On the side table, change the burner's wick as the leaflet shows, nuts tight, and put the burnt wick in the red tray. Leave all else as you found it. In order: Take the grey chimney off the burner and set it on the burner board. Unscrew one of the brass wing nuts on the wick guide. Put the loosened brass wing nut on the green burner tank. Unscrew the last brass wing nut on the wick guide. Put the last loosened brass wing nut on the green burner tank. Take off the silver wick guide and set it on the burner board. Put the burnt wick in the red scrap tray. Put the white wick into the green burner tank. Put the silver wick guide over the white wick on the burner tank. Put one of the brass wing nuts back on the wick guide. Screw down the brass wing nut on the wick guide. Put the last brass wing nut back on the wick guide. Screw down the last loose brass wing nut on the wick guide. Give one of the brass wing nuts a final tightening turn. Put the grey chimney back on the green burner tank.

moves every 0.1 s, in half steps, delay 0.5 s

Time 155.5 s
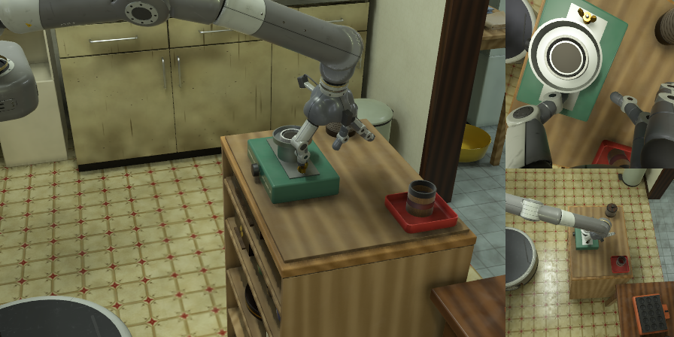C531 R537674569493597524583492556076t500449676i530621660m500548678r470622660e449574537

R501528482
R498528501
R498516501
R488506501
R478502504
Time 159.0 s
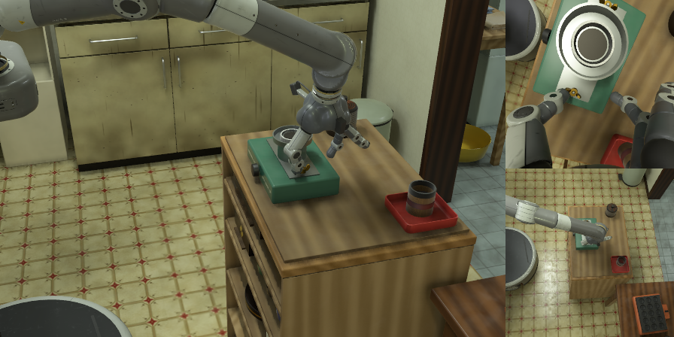C531 R531674561494597523582492556075t500450676i530621660m500548678r470622660e446568530

R524502514
R526502508t500503500
R517500499
R506500498t500504500
hold
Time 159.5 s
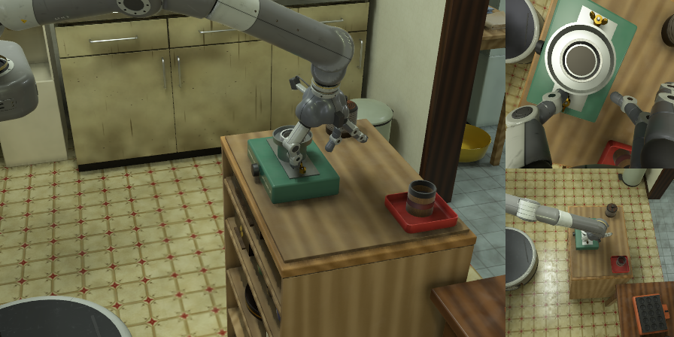C531 R533674568494597524583492556077t500448676i530621660m500548678r470622660e447570535

hold
Rt500503500
hold
R500496500
R497482500
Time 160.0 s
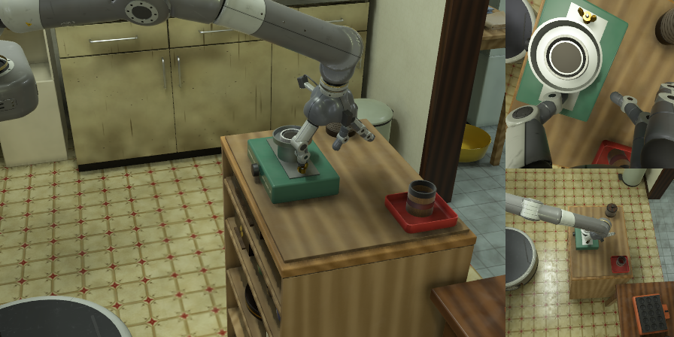C531 R536674569494597524583492556076t500449676i530621660m500548678r470622660e449574538

R497468492
R499472460t500500499
R504490431t500499500e495510468
R505512445t500498500
R502528480
